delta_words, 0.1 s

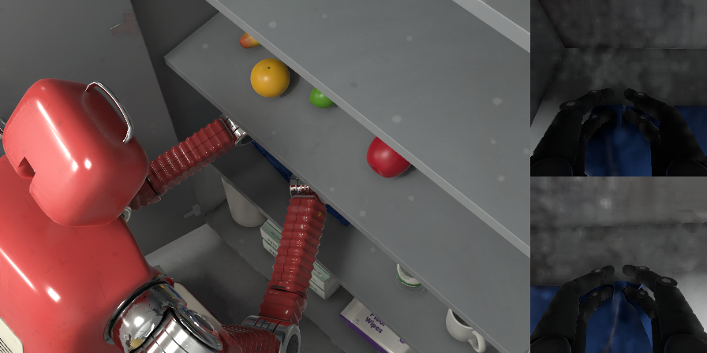R 108 1629 881, 56 63 54, 69 1 -72, 10, tips 18 -13 147, 18 14 147, -18 16 147, -18 -17 147. L -35 1629 1027, 57 64 52, 67 0 -74, 13, tips 18 15 146, 18 -14 147, -18 -17 147, -18 18 147. Camera 2071, -7 88 47, 100 8 0

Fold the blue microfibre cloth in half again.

R left 2 down 4 away 1 tipaway 0 close 9t500505500i500495500m500494500r500505500 L right 2 down 4 near 2 tipaway 0 close 8t500495500i500505500m500506500r500493499
